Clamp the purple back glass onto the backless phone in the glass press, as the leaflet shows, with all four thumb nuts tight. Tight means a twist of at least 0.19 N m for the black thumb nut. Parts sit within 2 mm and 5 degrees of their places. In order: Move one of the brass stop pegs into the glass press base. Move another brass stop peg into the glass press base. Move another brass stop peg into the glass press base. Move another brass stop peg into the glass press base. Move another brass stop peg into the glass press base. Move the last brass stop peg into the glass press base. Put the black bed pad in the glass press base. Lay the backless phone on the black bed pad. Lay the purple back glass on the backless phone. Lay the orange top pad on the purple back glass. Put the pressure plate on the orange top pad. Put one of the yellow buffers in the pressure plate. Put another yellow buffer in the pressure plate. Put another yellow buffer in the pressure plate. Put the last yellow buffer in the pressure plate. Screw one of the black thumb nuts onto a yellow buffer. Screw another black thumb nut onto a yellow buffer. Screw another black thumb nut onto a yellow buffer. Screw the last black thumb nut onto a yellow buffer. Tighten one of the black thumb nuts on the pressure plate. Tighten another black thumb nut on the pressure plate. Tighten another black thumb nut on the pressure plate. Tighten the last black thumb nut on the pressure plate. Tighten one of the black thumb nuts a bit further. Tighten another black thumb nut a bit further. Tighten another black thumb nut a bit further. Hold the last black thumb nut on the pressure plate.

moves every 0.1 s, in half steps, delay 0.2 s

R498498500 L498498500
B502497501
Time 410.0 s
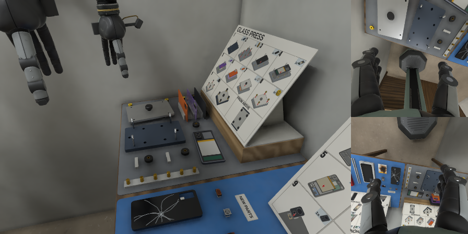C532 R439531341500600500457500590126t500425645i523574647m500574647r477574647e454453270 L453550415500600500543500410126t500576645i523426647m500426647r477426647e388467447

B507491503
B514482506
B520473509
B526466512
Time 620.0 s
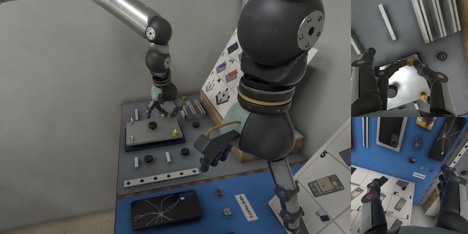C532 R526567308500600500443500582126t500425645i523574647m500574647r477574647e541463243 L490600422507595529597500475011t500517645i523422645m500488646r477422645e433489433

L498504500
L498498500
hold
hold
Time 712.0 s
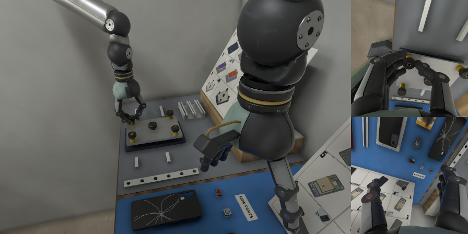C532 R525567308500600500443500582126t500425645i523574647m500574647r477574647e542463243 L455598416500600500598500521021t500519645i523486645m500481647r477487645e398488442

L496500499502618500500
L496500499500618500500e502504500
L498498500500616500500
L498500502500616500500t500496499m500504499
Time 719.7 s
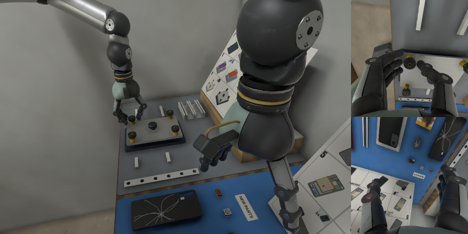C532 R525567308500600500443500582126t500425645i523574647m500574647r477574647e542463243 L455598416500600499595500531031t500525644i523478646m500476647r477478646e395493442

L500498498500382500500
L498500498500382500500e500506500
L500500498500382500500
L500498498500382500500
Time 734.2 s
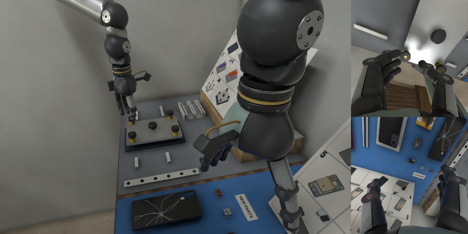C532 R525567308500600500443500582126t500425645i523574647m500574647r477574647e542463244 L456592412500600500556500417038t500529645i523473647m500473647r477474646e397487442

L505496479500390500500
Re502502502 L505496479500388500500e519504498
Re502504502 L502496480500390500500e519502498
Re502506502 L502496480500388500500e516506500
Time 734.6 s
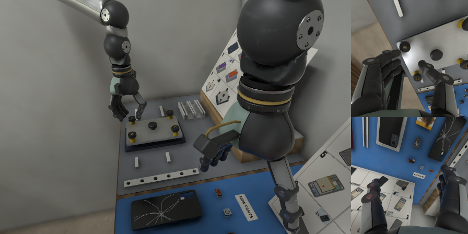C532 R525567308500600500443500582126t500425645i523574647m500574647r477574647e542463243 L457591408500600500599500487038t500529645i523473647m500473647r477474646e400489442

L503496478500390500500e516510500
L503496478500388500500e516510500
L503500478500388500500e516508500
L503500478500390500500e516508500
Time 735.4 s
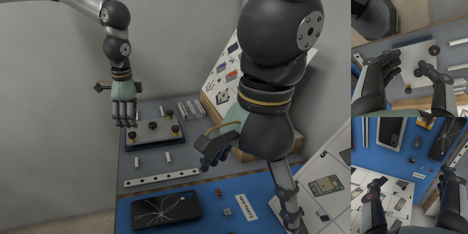C532 R525567308500600500443500582126t500425645i523574647m500574647r477574647e542464243 L459591399500600500504500600038t500529645i523473647m500473647r477474646e407491441

L503500478500388500500e517510498
L503498478500388498500e523494497
Re500500502 L503500478500388498500e526486493
L503500478500390500500e523498497
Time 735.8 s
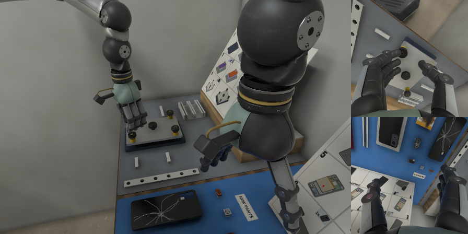C532 R525567308500600500443500582126t500425645i523574647m500574647r477574647e542463243 L460591394500600500428500569038t500529645i523473647m500473647r477474646e411491441

L502500482500406500500e517508498
L501504488500436500500e510508500
L498504491500466500500
L499500496500486500500
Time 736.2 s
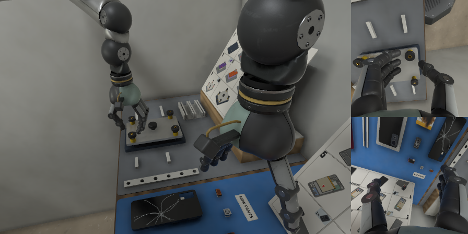C532 R526567308500600500443500582126t500425645i523574647m500574647r477574647e542463243 L461591390500600501400500497038t500529645i523473647m500473647r477474646e416490439

hold
hold
L496512501498486500500
L496526501498470498500t500498500i500502500m500501500r500501501
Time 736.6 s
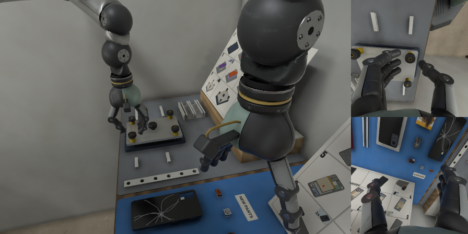C532 R525567308500600500443500582126t500425645i523574647m500574647r477574647e542463243 L461592389500600501402500481038t500529645i523473647m500473647r477474646e417491439

L498526502500466498500t500497499m500502499r500501500
L498520502500468500500t500498500i500501500m500502500
L498512500500480500500t500499500m500501500
L498508500500492500500t500497500i500501500m500502500r500502500
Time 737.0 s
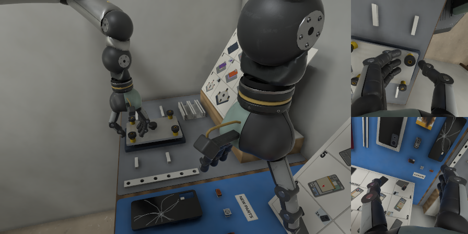C532 R525567308500600500443500582126t500425645i523574647m500574647r477574647e542463243 L460596390500600500406500465036t500528645i523474646m500474647r477474647e416494439

Lt500499500m500501500r500501500
Lt500496500i500505500m500504500r500504500
L498498498t500495500i500508500m500505500r500507500
Li500505500r500504500
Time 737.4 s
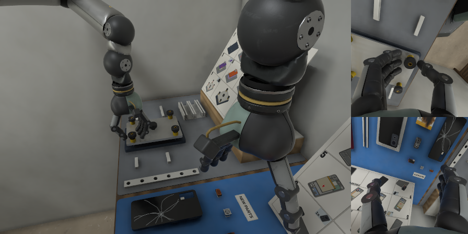C532 R525567308500600500443500582126t500425645i523574647m500574647r477574647e542463243 L460598390500600500410500456032t500526645i523475646m500475647r477476646e416496439

Lt500495500i500505500m500505500r500504500
Lt500501500i500505500m500505500r500504500
Lt500501500i500504500m500501500
Lt500497499i500500499r500499500
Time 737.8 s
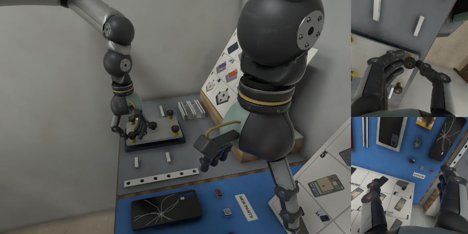C532 R525567308500600500443500582126t500425645i523574647m500574647r477574647e542463243 L460598390500600500410500456025t500522645i523481646m500480647r477481646e416496439

Lt500492498i500500499m500502499r500500499
Lt500489497i500502499m500504499r500502499
Lt500489496m500505498
L500498500500508500500t500490497m500506498
L500498500500550500500i500502500m500507498r500502500e504490501
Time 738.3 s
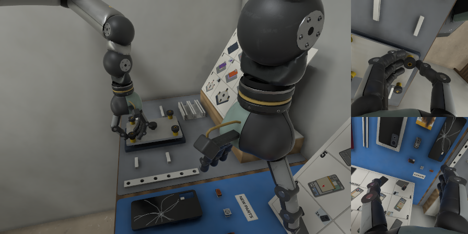C532 R525567308500600500443500582126t500425645i523574647m500574647r477574647e542463243 L460598390500600500410500456023t500521645i523484646m500480647r477483646e416496439

L502498500500592498500
L502498498500614498500m500508498
L500498498500616500500e511484498
L500498498500618500500i500501500r500501500
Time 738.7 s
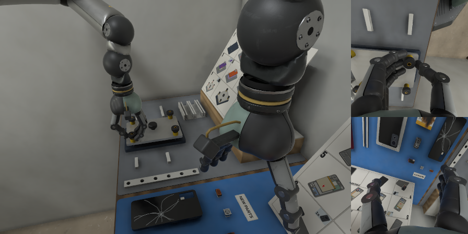C532 R525567308500600500443500582126t500425645i523574647m500574647r477574647e542463243 L460598390500600500402500480022t500520644i523486645m500480647r477485645e416495439

L500498498500618500500m500509498
L498498498500616500500e509486498
L497498497500618500500
L497498495500618500500
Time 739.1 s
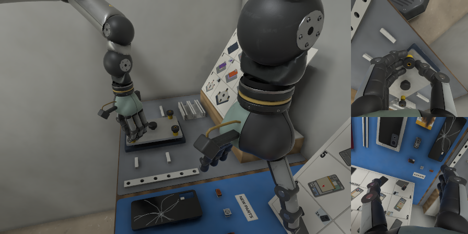C532 R525567308500600500443500582126t500425645i523574647m500574647r477574647e542463243 L460598390500600499429500571022t500519645i523487645m500480647r477486645e418492439

L497498497500618500500
L497496497500618500500t500491497m500509497e511486496
L496498499500616500500
L498498498500620500500e509482498
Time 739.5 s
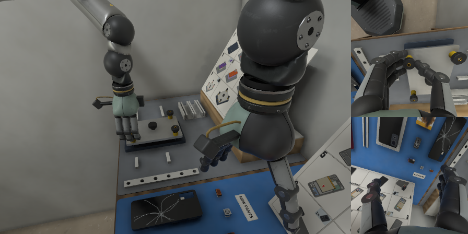C532 R525567308500600500443500582126t500425645i523574647m500574647r477574647e542463243 L460598389500600499511501599021t500519645i523488645m500480647r477487645e419490439

L497498497500618500500
L496498499500616500500
L496498499500618500500e498502502
L496498501500620498500
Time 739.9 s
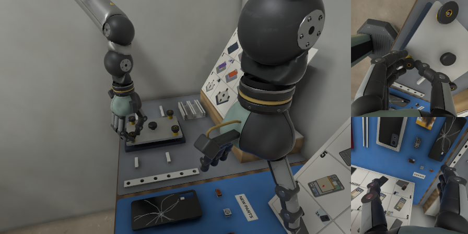C532 R526567308500600500443500582126t500425645i523574647m500574647r477574647e542463243 L460598389499600500584501555020t500519645i523488645m500481647r477487645e421487438

L494498501500616498500
L494498501502618500500
L496500501502620500500i500501500r500501500e504500499
L496500501500618500500e491510504
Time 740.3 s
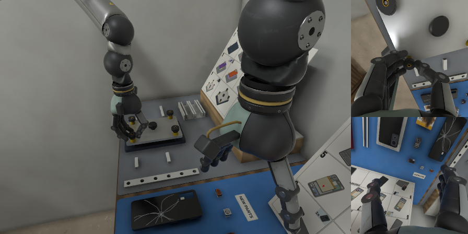C532 R526567308500600500443500582126t500425645i523574647m500574647r477574647e541464243 L460598389500600500596500470020t500519645i523488645m500481647r477487645e421487438

L493498503500618500500
L495498503500616500500
L497498503502618500500t500493498m500506498
L497498503502618500500t500497499m500502499e509484496
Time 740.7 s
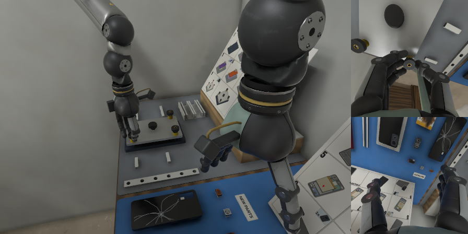C532 R526567308500600500443500582126t500425645i523574647m500574647r477574647e542463243 L460598389500600500537500407020t500520645i523489645m500481647r477487645e421487438

L497498503500602500500t500500499i500499500m500499500r500499500
L497498503500520500500t500501500
L497500503500432500500i500498500m500499500r500498500e495506503
L497500503500390500500t500501500i500498500m500498500r500498500
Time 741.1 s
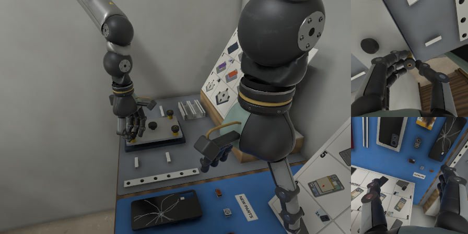C532 R526567308500600500443500582126t500425645i523574647m500574647r477574647e541464243 L460598389500600500456500410022t500521645i523489645m500481647r477488645e422484437

L500498500500380498500t500502500i500496500m500496500r500496500
L500498500502382498500t500504500i500492501m500495500r500492501e496512501
L498498500502382500500t500504499i500491501m500497500r500492501
L498498498500382500500t500504499i500492501r500493501
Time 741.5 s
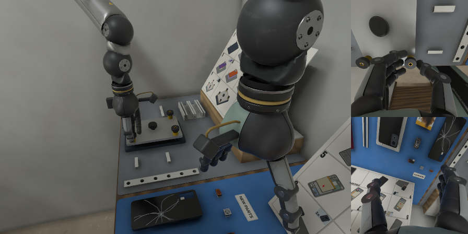C532 R525567308500600500443500582126t500425645i523574647m500574647r477574647e542463243 L460598390500600500521500402027t500524645i523486645m500479647r477485645e421487438

Re503500503 L498498498500382500500t500501500e495512503
L496500499500384500500t500499500
L498500500500384500500
L498502500500384500500i500499500e495512503
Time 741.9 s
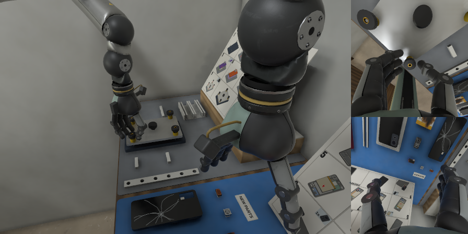C532 R526567308500600500443500582126t500425645i523574647m500574647r477574647e542464243 L460598390500600501584500445033t500527645i523478646m500476647r477478646e420489438

L500500498500382500500
L498498498500384500500
L497498497500382500500e496508501
L498498498500384500500
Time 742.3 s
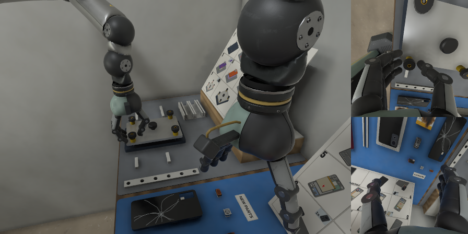C532 R525567308500600500443500582126t500425645i523574647m500574647r477574647e542464243 L460598390500600500592501540032t500526645i523476646m500476647r477477646e418492439

L500500498500384500500
L500500498500382500500
L498498500500382500500e496510499
L498498500500382500500
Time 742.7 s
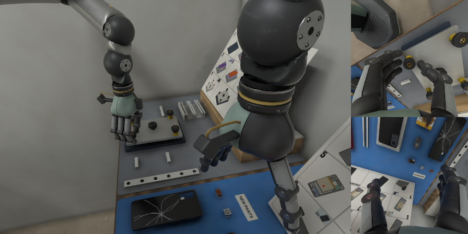C532 R525567308500600500443500582126t500425645i523574647m500574647r477574647e542464243 L460598389500600499527501596032t500526645i523476646m500476647r477477646e417495439

L498498500500382500500
L500498500500382500500e496508501
L500500500500384500500
L500500500500384500500
